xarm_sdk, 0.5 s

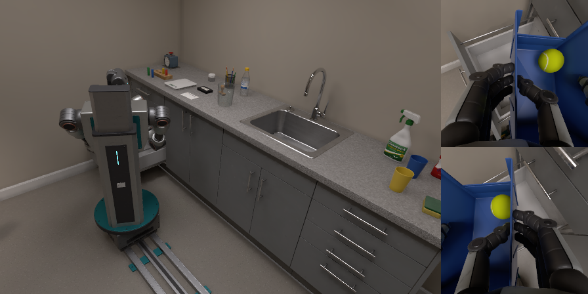R 610 -87 669, 61 11 -79, 8 -99 -8, 0, tips 0 -10 144, 23 5 147, 0 5 147, -23 4 146. L 607 62 669, 61 -9 -79, -4 -100 8, 0, tips 0 7 145, 23 -8 146, 0 -8 147, -23 -7 147. Base. Camera -1564 -169 1679, 82 -25 -51, -24 -97 8
right.set_servo_cartesian([610.3, -86.7, 669.4, -174.3, -37.7, 1.3])
right.set_gripper_position(0)
right.move_thumb(0.0, -10.3, 144.1)
right.move_index(23.0, 5.1, 146.7)
right.move_middle(0.0, 4.8, 146.7)
right.move_ring(-23.0, 4.4, 146.5)
left.set_servo_cartesian([606.9, 62.2, 669.1, 174.2, -37.5, 1.3])
left.set_gripper_position(0)
left.move_thumb(0.0, 7.3, 145.0)
left.move_index(23.0, -7.7, 146.4)
left.move_middle(0.0, -7.6, 146.8)
left.move_ring(-23.0, -7.4, 146.7)
base.move(0.0, 0.0, 0.0)

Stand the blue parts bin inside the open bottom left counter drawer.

right.set_servo_cartesian([687.4, -84.0, 581.2, -174.0, -38.2, 6.0])
right.move_thumb(0.0, 11.5, 131.2)
right.move_index(23.0, -8.8, 139.8)
right.move_middle(0.0, -7.7, 140.4)
right.move_ring(-23.0, -6.7, 141.3)
left.set_servo_cartesian([672.4, 64.4, 580.9, 174.2, -37.8, 6.1])
left.move_thumb(0.0, -16.4, 131.1)
left.move_index(23.0, 6.0, 139.7)
left.move_middle(0.0, 5.5, 141.0)
left.move_ring(-23.0, 5.6, 140.6)
